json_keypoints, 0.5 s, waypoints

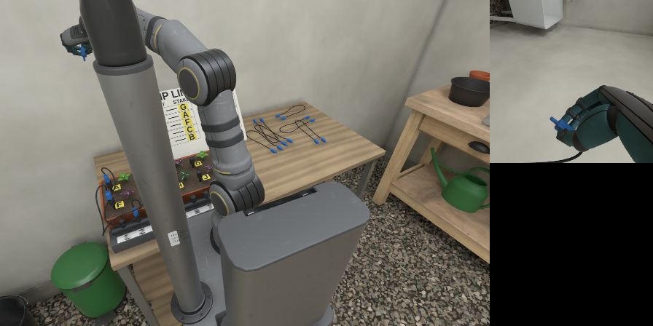R 553 264 1329, 79 1 -62, 10 98 14, 8, tips 13 29 104, 18 49 105, 3 50 105. Base. Camera -334 156 1544, 71 -32 -63, -40 -91 0
{"arm": {"points": [458.8, 263.5, 1403.3, 551.7, 250.5, 1327.1, 554.6, 278.1, 1331.1], "thumb": [12.8, 28.7, 103.9], "index": [18.1, 48.9, 104.9], "middle": [3.0, 49.8, 104.6]}, "base": [0.0, 0.0, 0.000]}

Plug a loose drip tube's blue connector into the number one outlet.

{"arm": {"points": [432.4, 258.8, 1447.2, 547.4, 260.0, 1411.7, 545.7, 280.0, 1412.5], "thumb": [14.8, 43.3, 98.5], "index": [17.0, 38.8, 101.1], "middle": [3.4, 44.1, 102.0]}, "base": [0.1, 0.0, 0.000]}
